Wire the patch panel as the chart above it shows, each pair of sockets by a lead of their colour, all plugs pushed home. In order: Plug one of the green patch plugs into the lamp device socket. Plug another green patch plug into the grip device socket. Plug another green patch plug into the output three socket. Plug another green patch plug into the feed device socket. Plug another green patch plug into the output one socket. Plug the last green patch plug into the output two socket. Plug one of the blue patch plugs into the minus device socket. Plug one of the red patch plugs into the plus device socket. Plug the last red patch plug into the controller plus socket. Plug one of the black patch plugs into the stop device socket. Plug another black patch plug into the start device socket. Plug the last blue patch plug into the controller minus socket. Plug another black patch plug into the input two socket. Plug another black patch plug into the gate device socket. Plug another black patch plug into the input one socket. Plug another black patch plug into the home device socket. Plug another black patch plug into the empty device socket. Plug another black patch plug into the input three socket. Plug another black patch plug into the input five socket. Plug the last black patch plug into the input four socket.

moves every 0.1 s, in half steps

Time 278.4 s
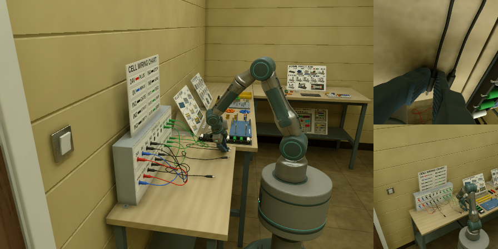C519 R561673633535589528527462589010e595543588

R502508499
R502510499
R503510501500500500497
R503512501
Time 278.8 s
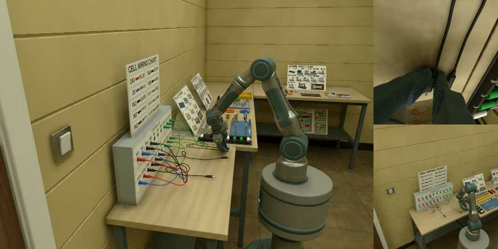C519 R561673633534590528527462588008e595544588

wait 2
R503510501
R503508501
R504504500
R504494498
R503480497
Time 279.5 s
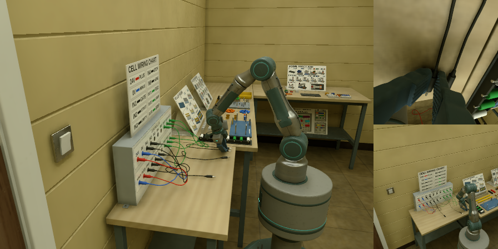C519 R561672633535590528527462588008e595543588

R501460493
R498452490
R500466494
hold
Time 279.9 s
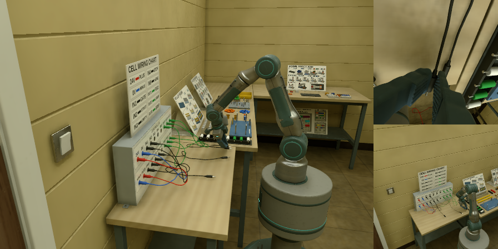C519 R560665632534590528527462589008e600541585

R502498499
hold
R498492496
R488468488498508501500
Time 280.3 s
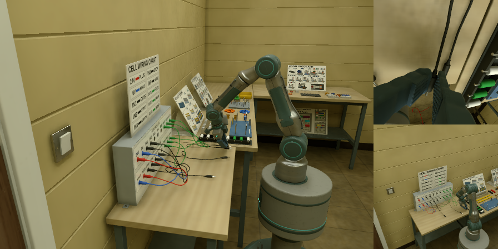C519 R560664632535590528527462589008e600541585

R475440476496518502500
R470412467493536503500
R470396461489552505500
R469394458487562510500
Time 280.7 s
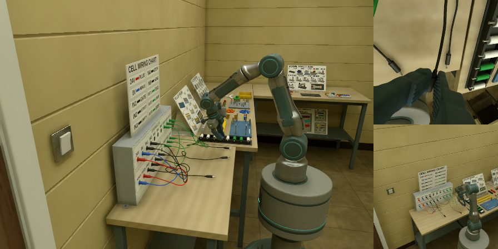C519 R554648625537592515549467581008e604539583

R467400457487566509500
R462412459488568511500
R456424459489570512500
R451436454491570513500
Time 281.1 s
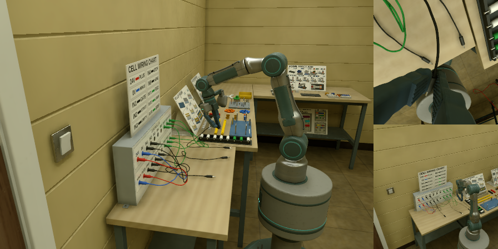C519 R545629617530595490584479549008e607538583

R445446449493568514500
R441460446494568515500
R440474444496568517500
R439490442500568518500
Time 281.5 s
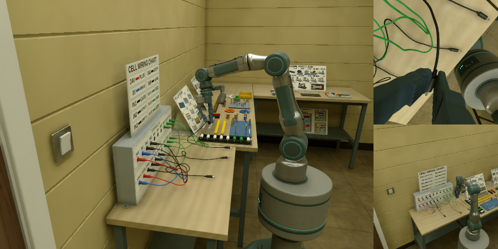C519 R532620606510597477599490503008e610537581

R436504442502568516500
R435514445504570516500
R437520449504570518500
R439526452508568516500
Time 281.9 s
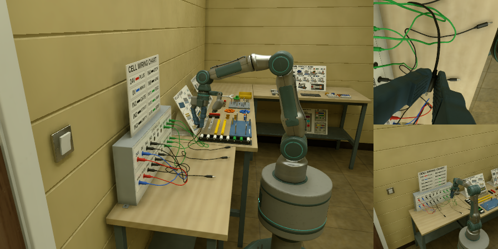C519 R518623594488597480589502454008e613536577

R440532454510568515500
R442538457512566514500
R445538461510564512500
R446540461512560511500
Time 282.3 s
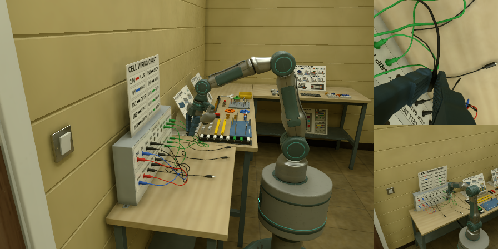C519 R506630586474597498556513418008e611536573

R446542463511558508500
R444546461512556507500
R444550464514556504500
R439556479514554503500
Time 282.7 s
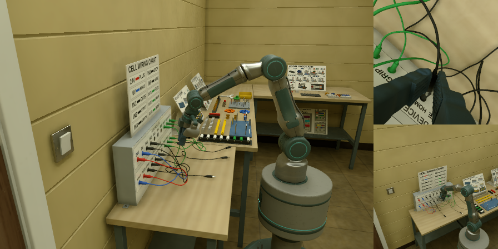C519 R494641578474595519517524404008e598540568

R438560502512552503500
R450550530510542503500
R466534545508528502500
R481520548504514502500
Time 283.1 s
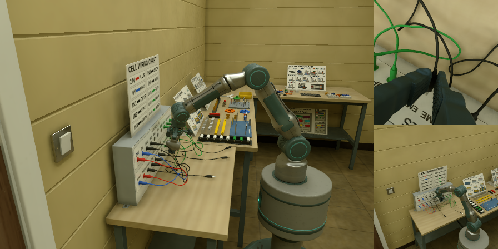C519 R482652582482593533487531406008e580550566

R489512539
R496504522
hold
R502498500500500500500
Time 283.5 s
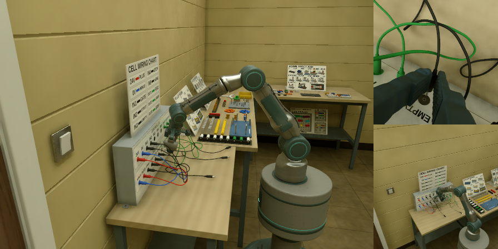C519 R481654588482592534485531406008e578551567

hold
R500498502
R496496502
R492498505
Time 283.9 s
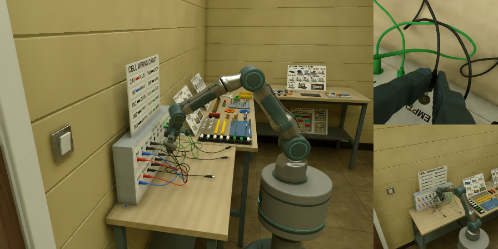C519 R480654588482592534485531406008e577552567

R490498503
R488498503
R486498503
R486498503
